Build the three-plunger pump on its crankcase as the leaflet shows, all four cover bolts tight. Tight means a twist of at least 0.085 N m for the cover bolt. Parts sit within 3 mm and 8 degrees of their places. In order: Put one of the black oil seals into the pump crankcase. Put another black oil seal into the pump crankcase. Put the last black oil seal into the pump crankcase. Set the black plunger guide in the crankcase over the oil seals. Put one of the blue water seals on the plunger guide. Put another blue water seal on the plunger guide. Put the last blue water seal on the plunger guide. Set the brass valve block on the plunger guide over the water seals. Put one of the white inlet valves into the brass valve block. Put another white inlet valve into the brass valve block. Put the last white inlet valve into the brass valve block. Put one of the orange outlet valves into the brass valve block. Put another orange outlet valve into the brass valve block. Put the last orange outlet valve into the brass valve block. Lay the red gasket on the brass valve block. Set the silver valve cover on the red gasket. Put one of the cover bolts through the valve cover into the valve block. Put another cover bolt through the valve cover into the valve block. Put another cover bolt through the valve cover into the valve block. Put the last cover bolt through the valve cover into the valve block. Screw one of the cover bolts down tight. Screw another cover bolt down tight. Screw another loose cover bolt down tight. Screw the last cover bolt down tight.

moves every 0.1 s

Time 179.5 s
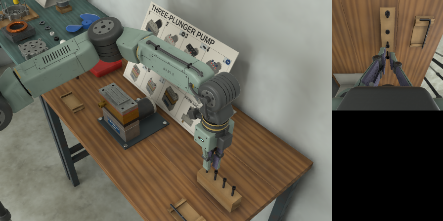C544 R527685390500600500422500438009e460628450

hold
R500500500500500500497
hold
hold
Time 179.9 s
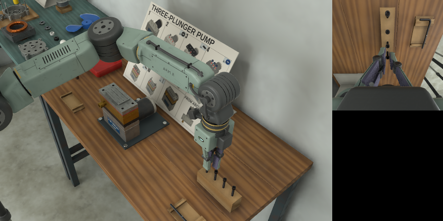C544 R527685390500600500422500438009e460628450

hold
hold
R500486501e498490498
R500471501e497483496
R499457500e496479494
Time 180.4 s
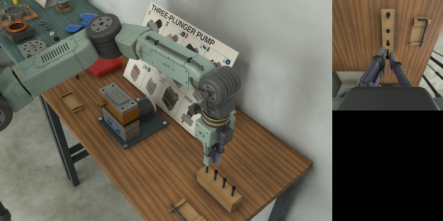C544 R527679390500600500422500438009e459625449

R496451502e494478495
R484455512e485478509
R471466524e475481526
R463475532e469485535
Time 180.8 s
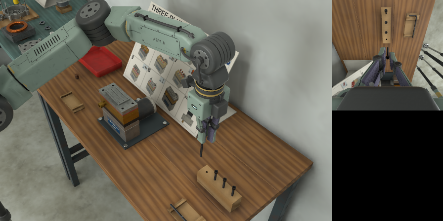C544 R520661395501600500422500438009e452616453

R461479534e466488536
R459482535e463491536
R459484536e462493534
R459485536e460494531
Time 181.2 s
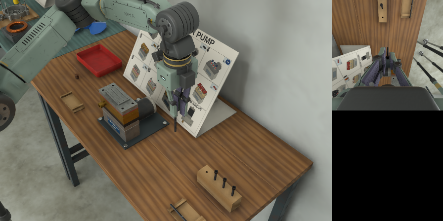C544 R503653410501600500422501438009e436611469

R459486536e459496529
R459486537500499501500e457498527
R460486536e458501524
R466489530e465502518
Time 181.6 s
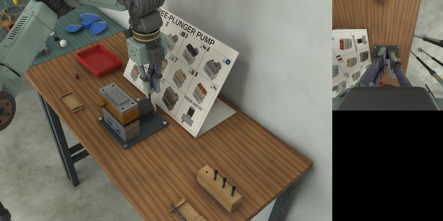C544 R486646425501600499422501437009e418610480

R472492524
R479497518
R484501514
R491504508
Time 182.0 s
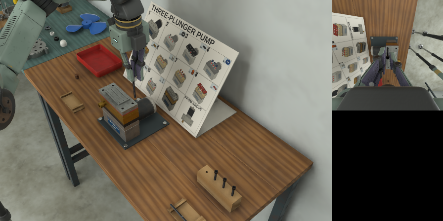C544 R476644433501600499422500437009e407612486

R496507504
R499505501
hold
hold
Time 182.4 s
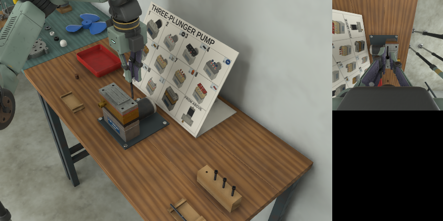C544 R475646434500600500422500437009e406613487

R499504501
R498508503
R499510502
R500508501e498501501
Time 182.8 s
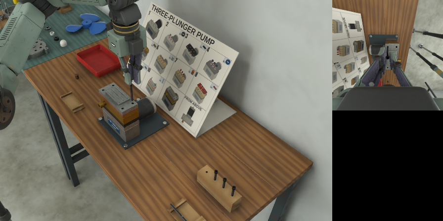C544 R474649435500600499422500437009e405615488

R500506500
R500505500
R500505500
R500505500
